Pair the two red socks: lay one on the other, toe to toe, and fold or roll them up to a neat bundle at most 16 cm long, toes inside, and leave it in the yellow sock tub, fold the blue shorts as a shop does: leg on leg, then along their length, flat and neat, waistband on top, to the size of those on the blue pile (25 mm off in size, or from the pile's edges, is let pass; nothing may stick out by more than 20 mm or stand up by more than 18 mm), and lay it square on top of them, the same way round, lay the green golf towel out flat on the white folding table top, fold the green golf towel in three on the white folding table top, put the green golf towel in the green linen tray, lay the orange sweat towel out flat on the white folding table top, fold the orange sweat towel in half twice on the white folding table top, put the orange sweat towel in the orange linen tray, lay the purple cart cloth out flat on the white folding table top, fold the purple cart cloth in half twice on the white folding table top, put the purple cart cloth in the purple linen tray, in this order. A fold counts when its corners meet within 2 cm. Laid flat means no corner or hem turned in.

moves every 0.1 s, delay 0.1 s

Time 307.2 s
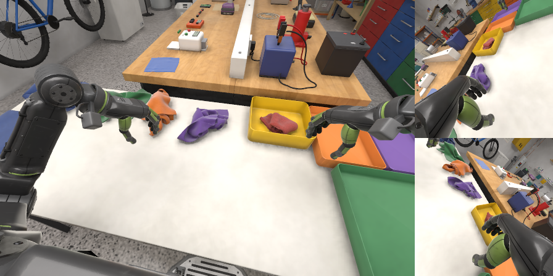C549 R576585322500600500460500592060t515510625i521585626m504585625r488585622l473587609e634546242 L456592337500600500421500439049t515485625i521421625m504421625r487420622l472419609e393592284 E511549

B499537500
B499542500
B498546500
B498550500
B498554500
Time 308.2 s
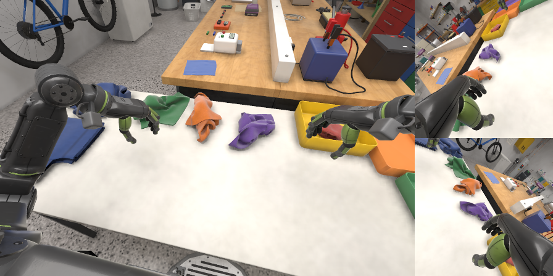C549 R576585322500600500460500592060t515510625i521585626m504585625r488585622l473587609e634546242 L456592337500600500421500439049t515485625i521421625m504421625r487420622l472419609e394592285 E511549

B498568500
B498569500
B498569500
B498568500
B498567500
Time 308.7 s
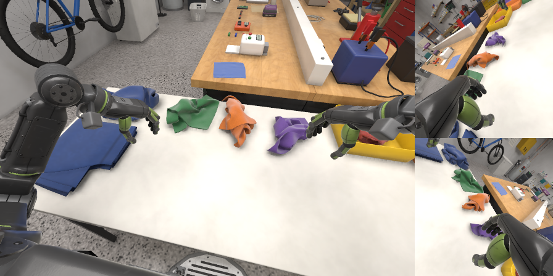C549 R576585322500600500460500592060t515510625i521585626m504585625r488585622l473587609e635546242 L456592337500600500421500439049t515485625i521421625m504421625r487420622l472419609e394592284 E511549

B498565500
B498563500
B498560500
B498558500
B498555500
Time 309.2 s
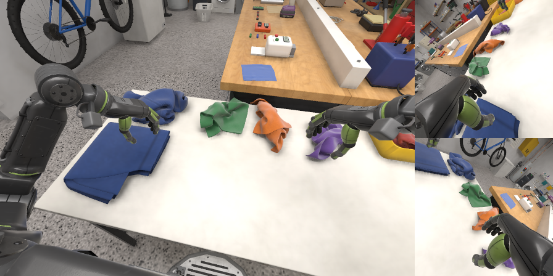C549 R576585322500600500460500592060t515510625i521585626m504585625r488585622l473587609e635546242 L456593337500600500421500439049t515485625i521421625m504421625r487420622l472419609e394592284 E511549

B498550500
B499546500
B499542500
B499537500
B499531500
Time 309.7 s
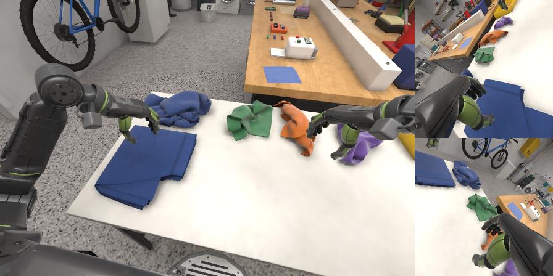C549 R577585322500600500460500592060t515510625i521585626m504585625r488585622l473587609e635546242 L456593336500600500421500439049t515485625i521421625m504421625r487420622l472419609e394592284 E511549

B499526500
B499520500
B500515500
B500509500
hold
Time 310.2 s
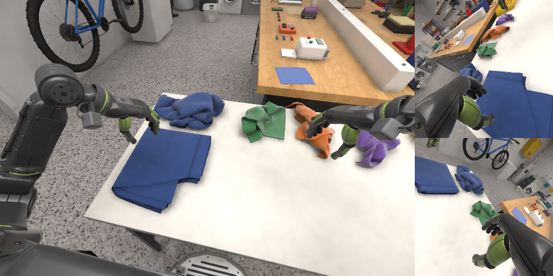C549 R577585322500600500460500592060t515510625i521585626m504585625r488585622l473587609e635546242 L456593336500600500421500439049t515485625i521421625m504421625r487420622l472419609e395592285 E511549

hold
R501499499
R497500505501500500500
R491501512502500501500
R487503520503500501500
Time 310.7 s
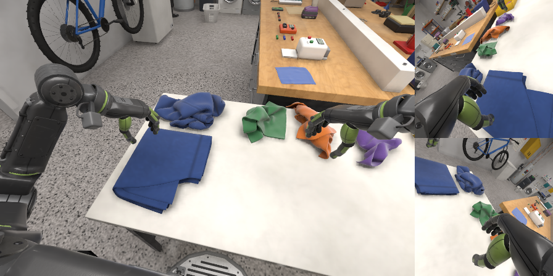C549 R576585323500600500460500592060t515510625i521585626m504584625r488585622l473587609e634546244 L456592337500600500421500439049t515485625i521421625m504421625r487420622l472419609e394592285 E511549

R484504526504500501500
R481505529504500502500
R480505530505500502500
R480505530505500502500
R480505531505500502500
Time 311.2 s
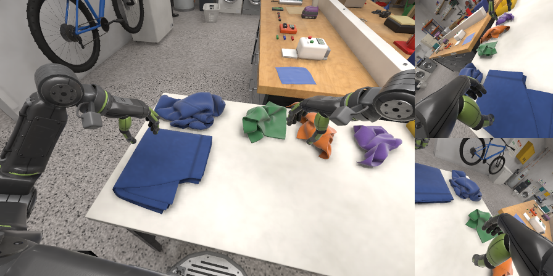C549 R566588339497600507460492591060t515510625i521585626m504584625r488585622l473587609e629548260 L456592336500600500421500439049t515485625i521421625m504421625r487420622l472419609e394592284 E511549

R481504532506500502500
R481504531506500502500e485503525
R480505531505501502500
R480505531505501502500
R480506531505500502500
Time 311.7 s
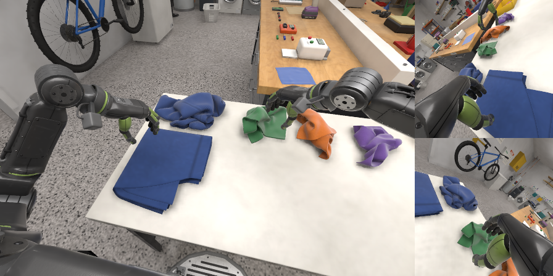C549 R556591356494599515461483591060t515510625i521585626m504584625r488585622l473587609e622550271 L456593336500600500421500439049t515485625i521421625m504421625r487420622l472419609e394592284 E511549

R481505531506500502500
R481504531506500502500
R481504531505500502500
R480504531505500502500
R481505530505500502500e476506519
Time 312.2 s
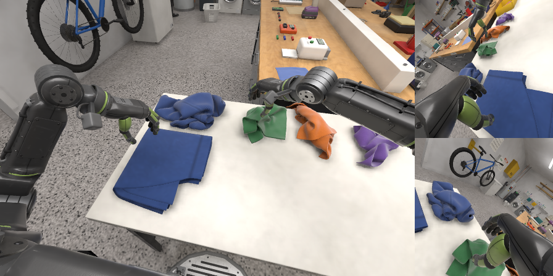C549 R544595376490596524462474589060t515510625i521585626m504584625r488585622l473587609e607556286 L456593336500600500421500439049t515485625i521421625m504421625r487420622l472419609e394592284 E511549

R483504527505500502500e477505517
R487502522505501502500e480505514
R491501515
R495501510502500501500
R498500505
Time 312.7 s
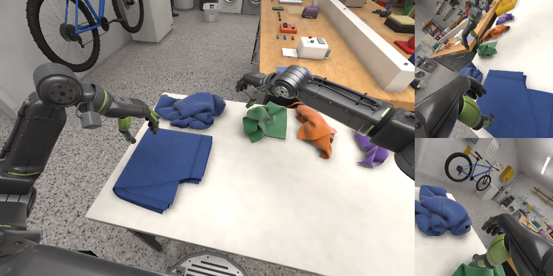C549 R536597388487594530463467587060t515510625i521585626m504584625r488585622l473587609e599557292 L456592336500600500421500439049t515485625i521421625m504421625r487420622l472419609e394592284 E511549

hold
hold
hold
R505497493 L505498504501499499500t500503500i500497500m500497500r500498500l500497500
R510495486 L511496511502497498500t500506500i500494500m500494500r500495500l500494500
R515493480499499499500 L517494517503495496500t500506500i500493500m500493500r500494500l501497500
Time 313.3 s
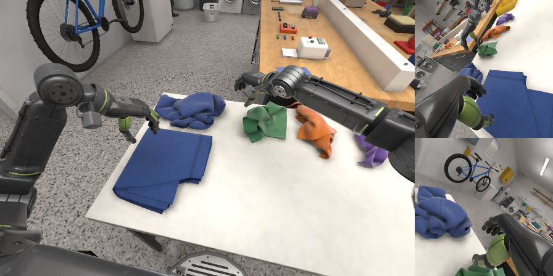C549 R536597389486594531463466586060t515510625i521585626m504584625r488585622l473587609e599558292 L457592337501600500421501438050t515486625i521421625m504421625r487420622l472418609e395592285 E511549

R518493476498499499500 L520493521504494495500t500505500l500496500
R519492472498499499500 L522494524505494495500t500507500i500494500m500494500r500493500l501496499
R519491471498498499500 L524495526505493495500i500495500m500495500l500497500
R520491472498498499500 L525496527505493495500t500508500i500492500m500492500r500492500l500494498
R519493474498499499500 L524497527505493496500l500495498
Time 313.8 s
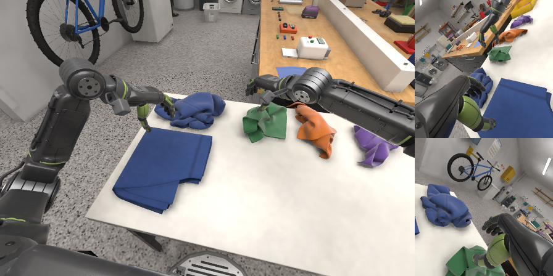C549 R545593376488595529461469586060t515510625i521585626m504584625r488585622l473587609e611555283 L468590350509599508429512431069t515495625i521411625m504411625r487410622l473410609e403594293 E511549

R518494475497499499500 L524498527505493496500t500507500i500493500m500493500r500493500l500493497
R517494476497498499500e516491482 L523499527506493496500t500506500i500494500m500494500r500494500l500493497
R516494477 L523499526506494496500
R515494479498499499500 L523499526505494496500t501504500i500497500m500496500r500496499l499495498
R514495480497499499500 L524499527505494496500
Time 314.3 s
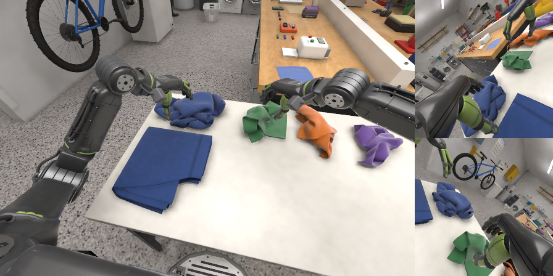C549 R555589361489596525458473587060t515510625i521585626m504584625r488585622l473587609e622551270 L482588367515597519440524424089t514505625i521401625m504401626r487401622l473402605e418596302 E511549

R513496481497499499500 L526502528505494497500t500502500i500498500m500497500r500497500l499497499
R512496482498499499500 L527504530505493497500t500501500l500498499
R512496483498499499500 L528506531505493497500t500502500i500498500m500498500r500498500l500498499
R512496483497499499500 L528508531506493497500
R512496483498499499500 L528511530506494497500i500499500m500498500r500499500l500499499
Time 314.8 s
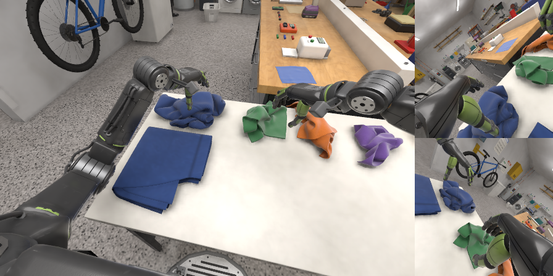C549 R562588353490597521456477587060t515510625i521585626m504584625r488585622l473587609e627550263 L495590383517595527450533420095t515508624i521398625m504398626r487397622l472399604e430597307 E511549

R511497484498499499500 L526513529505494497500t500501500m500499500
R510497485498499499500 L524514528505494498500m500499500r500499500l500499499
R509497487498499499500 L521515526504495498500i500499500
R507498489 L518516523504496498500e521495503
R505498491 L514518520503497499500t500501500e512492504
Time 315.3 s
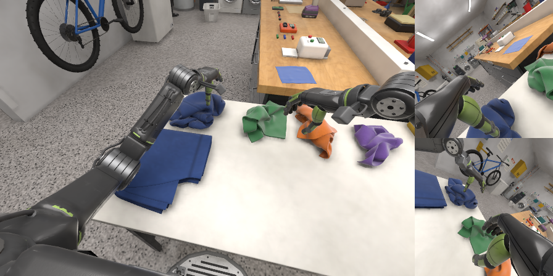C549 R568587344491598517454481587060t515510625i521585626m504584625r488585622l473587609e630549255 L509598399518591537461541418096t515510624i521397625m504396626r487396622l473401605e445597310 E511549

R504499492499500499500 L510519517502498499500e510494504
R503499493 L505525514
R502498495 L503529511
R501499496 L501530507
R500499497 L500528504
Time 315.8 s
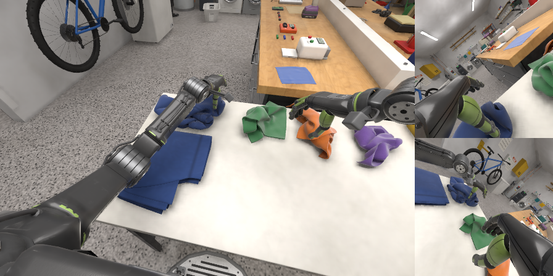C549 R571587341492598516454482587060t515510625i521585626m504584625r488585622l473587609e632549251 L515611409518590540463544418096t515511624i521398625m504396626r487396622l473401605e451596311 E511549

L500521502
R499498498 L500514501
L499507500
hold
hold
